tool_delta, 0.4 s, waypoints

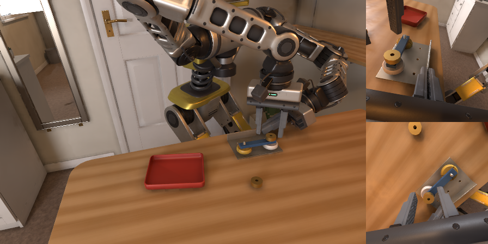R 185 335 499, 0 100 0, -90 0 43, 40. L 202 387 586, -88 45 -14, -15 0 99, 3. Base. Camera 1189, -5 51 86, 100 9 0

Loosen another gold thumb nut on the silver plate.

R476499508500500549500 L500500500500500500498 B500500500
